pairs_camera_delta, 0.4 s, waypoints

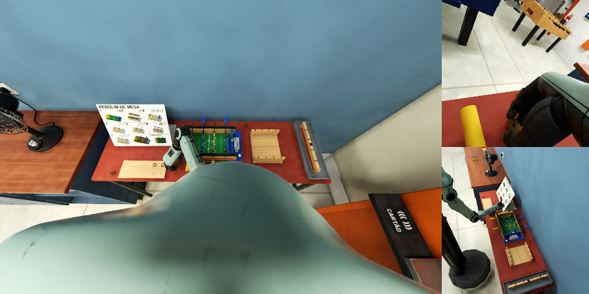R -284 120 951, 0 47 88, -77 57 -30, 17, tips 19 39 148, 30 75 149, 8 76 149, -13 52 68. Base. Head 10 62. Camera 944, 0 -47 -88

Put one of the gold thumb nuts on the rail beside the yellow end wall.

position x=+1 y=-33 z=-57 grip=-15 thumb thumb_x=+1 thumb_y=+13 thumb_z=-4 index index_x=-1 index_y=-5 index_z=-1 middle middle_x=+0 middle_y=-7 middle_z=-3 ring ring_x=+0 ring_y=+0 ring_z=+0 | base forward=+0 left=+0 turn_left=+0.0 | head pan=+0.1 tilt=+0.0
